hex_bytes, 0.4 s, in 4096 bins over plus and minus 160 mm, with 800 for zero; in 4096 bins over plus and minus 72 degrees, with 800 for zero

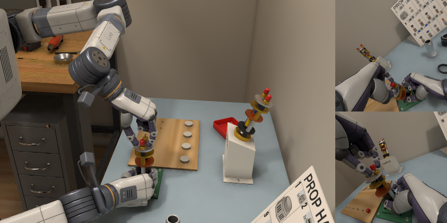R -57 610 744, 16 36 92, 99 -12 -12, 8, tips 22 30 124, 17 63 125, 6 43 72, -10 40 65, -21 39 58. L -59 505 733, 7 100 3, -99 6 11, 9, tips 14 -29 124, 16 -63 125, 6 -44 65, -10 -41 59, -22 -40 53. Base. Camera 1475, 0 50 87, 100 -1 0

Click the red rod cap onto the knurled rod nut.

800800800800800800E9D8008008008008008008008008008008008008008008008067FA7C883F8077FDE758027FC80C7F781480380180984880280883780781183C800800800
